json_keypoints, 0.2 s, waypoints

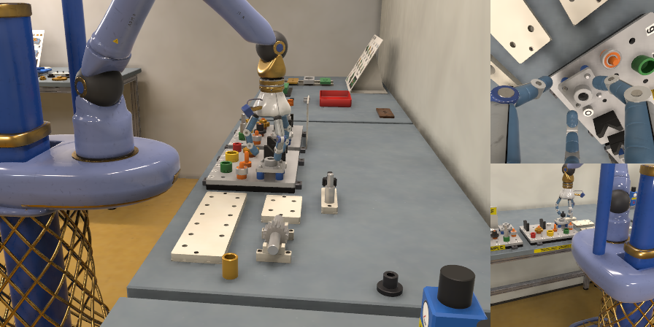R 464 62 88, 0 1 -100, -45 89 1, 62, tips 0 -39 147, 34 20 146, -34 20 147. Base. Camera 578 -1182 446, -14 94 -30, 99 14 -1
{"arm": {"points": [463.8, 60.4, 208.2, 482.8, 24.7, 88.0, 445.9, 98.4, 88.5], "thumb": [0.0, -38.8, 146.9], "index": [34.0, 19.9, 146.5], "middle": [-34.1, 19.7, 146.8]}, "base": [0.0, 0.0, 0.000]}

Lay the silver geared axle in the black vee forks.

{"arm": {"points": [466.3, 44.3, 209.0, 481.1, 6.1, 88.9, 451.7, 83.6, 89.2], "thumb": [0.0, -39.1, 147.0], "index": [34.1, 20.1, 146.4], "middle": [-34.4, 19.8, 146.8]}, "base": [0.0, 0.1, 0.000]}
